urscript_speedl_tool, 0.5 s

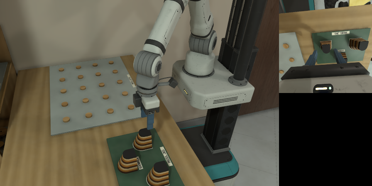R 26 583 654, 1 100 0, 30 0 -95, 56. Base. Camera 709, 0 58 81, 100 0 0

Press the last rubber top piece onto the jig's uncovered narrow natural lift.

speedl(in_tool([0.050, -0.044, -0.131, -0.01, -0.01, 0.00]), a=5)
rq_move(46)
set_base([0.000, 0.000, 0.000])
